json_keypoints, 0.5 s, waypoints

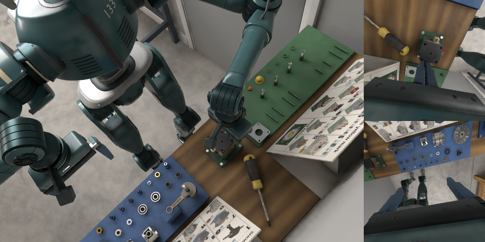R 348 -229 298, 0 0 -100, 0 -100 0, 110. L 451 100 95, 0 0 -100, -100 0 0, 4. Base. Camera 692 -94 888, -42 14 -89, 66 72 -20
{"right": {"points": [347.9, -229.5, 417.9, 348.0, -164.4, 297.9, 347.8, -294.4, 297.8]}, "left": {"points": [451.1, 99.9, 215.5, 438.4, 100.3, 95.5, 462.8, 100.2, 95.4]}, "base": [0.0, 0.0, 0.000]}

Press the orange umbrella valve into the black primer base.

{"left": {"points": [451.1, 99.9, 215.6, 427.3, 100.3, 95.7, 473.8, 100.1, 95.5]}, "base": [-0.1, 0.1, 0.000]}
